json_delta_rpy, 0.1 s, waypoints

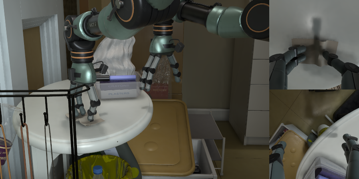R 559 -155 722, 0 0 -100, 0 100 0, 126, tips 0 -75 146, 12 74 147, -12 74 147. L 606 106 667, 1 0 -100, -100 0 -1, 38, tips 0 28 145, 12 -26 146, -12 -27 146. Camera -133 576 973, 72 -64 -27, -67 -75 0

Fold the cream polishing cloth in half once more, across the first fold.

{"right": {"position": {"x": 0.7, "y": 0.0, "z": 0.0}}, "left": {"position": {"x": -1.6, "y": 0.4, "z": -2.8}, "rotation": {"roll": 0.0, "pitch": 0.6, "yaw": -0.2}, "grip": 0.18, "thumb": {"thumb_x": 0.0, "thumb_y": -8.3, "thumb_z": -0.1}, "index": {"index_x": 0.0, "index_y": 8.5, "index_z": -0.2}, "middle": {"middle_x": 0.0, "middle_y": 8.0, "middle_z": -0.1}}}
